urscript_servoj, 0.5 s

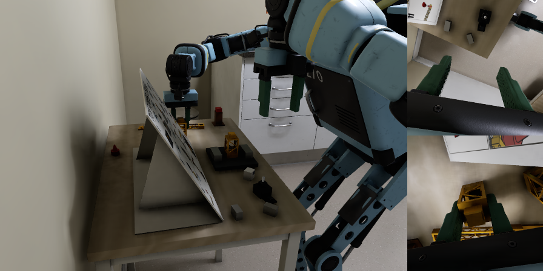R joints 94 46 -77 105 73 -89 148, 493 -225 48, 1 0 -100, 100 -1 1, 34. L joints 111 52 -61 132 -77 111 1, 363 224 250, 0 1 -100, -98 -17 0, 66. Torso joints 391. Base. Camera 668 781 456, -23 -89 -40, -97 25 1
servoj([1.6473, 0.7945, -1.3488, 1.8279, 1.2701, -1.5617, 2.5798]) # right
rq_move(176) # right
servoj([1.9287, 0.9151, -1.0657, 2.3125, -1.3519, 1.9299, 0.0199]) # left
rq_move(101) # left
set_torso([0.391])
set_base([0.000, 0.000, 0.0000])

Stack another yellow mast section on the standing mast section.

servoj([1.6911, 0.8000, -1.3514, 1.8544, 1.3102, -1.5892, 2.5312]) # right
rq_move(254) # right
servoj([1.9222, 0.9171, -1.0690, 2.3138, -1.3576, 1.9262, 0.0174]) # left
set_torso([0.393])
